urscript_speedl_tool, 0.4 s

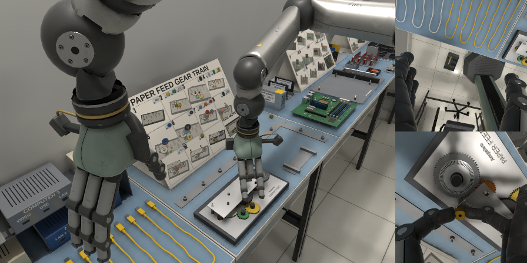R 110 570 629, 0 100 0, 11 0 -99, 10, tips 0 -16 129, 23 88 141, 0 12 131, -23 89 140. L -115 306 286, 0 100 0, 49 0 87, 126, tips 0 76 145, 23 -74 147, 0 -74 147, -23 -74 147. Base. Camera 1426, -3 55 84, 100 5 0

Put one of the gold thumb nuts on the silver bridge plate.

speedl(in_tool([0.000, 0.000, 0.000, 0.00, 0.00, 0.00]), a=5) # right
rq_move(230) # right
set_thumb([0.000, -0.011, 0.005]) # right
set_index([0.000, -0.006, 0.005]) # right
set_middle([0.000, 0.015, 0.008]) # right
set_ring([0.000, 0.004, -0.002]) # right
speedl(in_tool([0.000, 0.000, 0.000, 0.00, 0.00, 0.00]), a=5) # left
rq_move(0) # left
set_thumb([0.000, 0.000, 0.000]) # left
set_index([0.000, 0.000, 0.000]) # left
set_middle([0.000, 0.000, 0.000]) # left
set_ring([0.000, 0.000, 0.000]) # left
set_base([0.000, 0.000, 0.000])
